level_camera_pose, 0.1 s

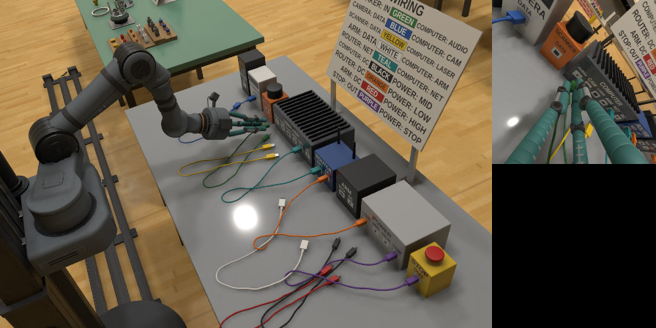R -62 910 1185, 82 42 39, 38 -91 17, 16. Base. Camera 963, -8 67 74, 99 12 0
R484728546582542539538409517016 B500500500

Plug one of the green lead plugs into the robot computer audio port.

R485728547582541539538409517007
